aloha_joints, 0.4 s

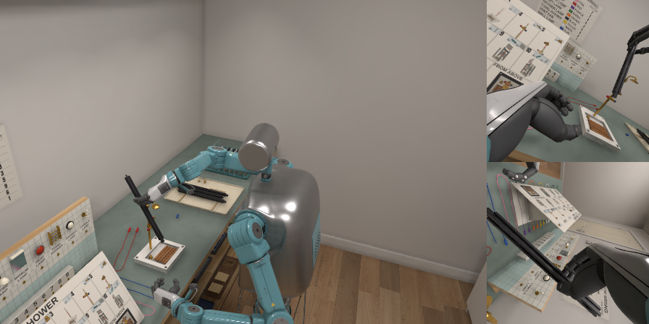R joints 103 -3 -76 94 39 -68 -8, 531 178 351, 86 0 -52, 0 100 0, 10, tips 16 34 124, 21 59 125, 4 59 126. L joints -28 14 38 126 101 -53 11, 348 303 111, 36 -89 -26, -93 -38 0, 31, tips 15 -23 125, 21 -70 125, 4 -70 125. Torso joints 254. Base. Camera -190 1142 1125, 28 -85 -46, -94 -34 6
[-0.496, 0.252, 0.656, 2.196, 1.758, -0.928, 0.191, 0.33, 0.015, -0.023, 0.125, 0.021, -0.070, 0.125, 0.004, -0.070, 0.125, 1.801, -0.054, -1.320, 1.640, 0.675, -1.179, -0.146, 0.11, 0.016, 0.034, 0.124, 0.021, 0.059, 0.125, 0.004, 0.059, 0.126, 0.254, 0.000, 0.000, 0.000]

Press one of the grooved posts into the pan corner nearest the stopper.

[-0.494, 0.251, 0.652, 2.191, 1.757, -0.929, 0.186, 0.32, 0.016, -0.023, 0.125, 0.021, -0.070, 0.125, 0.004, -0.069, 0.125, 1.762, -0.058, -1.537, 1.637, 0.323, -1.051, 0.009, 0.00, 0.016, 0.048, 0.119, 0.020, 0.050, 0.122, 0.005, 0.054, 0.124, 0.255, 0.000, 0.000, 0.000]
